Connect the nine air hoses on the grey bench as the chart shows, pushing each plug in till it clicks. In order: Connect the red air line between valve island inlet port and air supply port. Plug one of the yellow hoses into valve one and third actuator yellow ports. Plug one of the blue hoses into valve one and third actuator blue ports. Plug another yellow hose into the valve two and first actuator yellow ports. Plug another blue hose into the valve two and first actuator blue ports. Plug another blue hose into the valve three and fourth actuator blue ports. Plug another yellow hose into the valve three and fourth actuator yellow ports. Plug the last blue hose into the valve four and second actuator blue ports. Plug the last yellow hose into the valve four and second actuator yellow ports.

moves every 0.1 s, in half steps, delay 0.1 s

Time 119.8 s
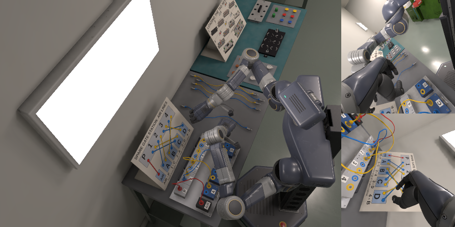C557 R496860471453586521434482427009t515530624i515564625m507544574r490540566l479539560e577829549 L538845439503599517442515420009t517470607i518436608m507456574r490460566l479461559e530819341

B482451500
B484458500
B489469500
B494484500
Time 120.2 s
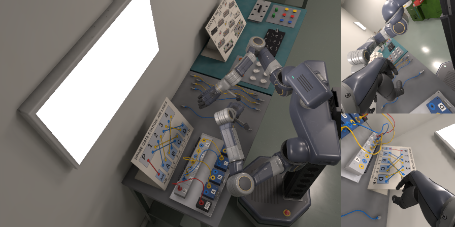C557 R508860494453586519434481427009t515530624i515564625m507544574r490540566l479539560e587829568 L550845462502599515442514420009t517470607i518436608m507456574r490460566l479461559e541819360

hold
hold
hold
hold
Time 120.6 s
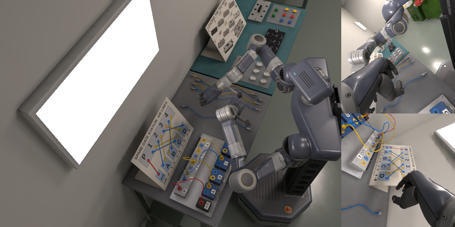C557 R509860496453586520434481427009t515530624i515564625m507544574r490540566l479539560e588829572 L551845464503599516442514420009t517470607i518436608m507456574r490460566l479461559e543820364

hold
hold
hold
hold
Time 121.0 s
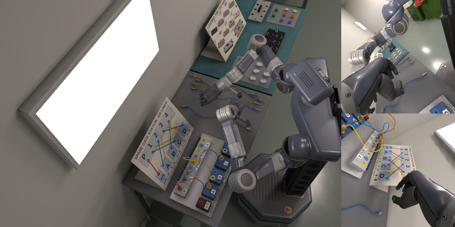C557 R509860496453586520434481427009t515530624i515564625m507544574r490540566l479539560e589829572 L552845465502599516442514420009t517470607i518436608m507456574r490460566l479461559e543819364

R495506503502498500500 L504510503498500498500
R489514514505496503500 L508522512495498495500
R480526529509492504500 L513538525490498490500
R470536539511488504500 L515554536487498485500
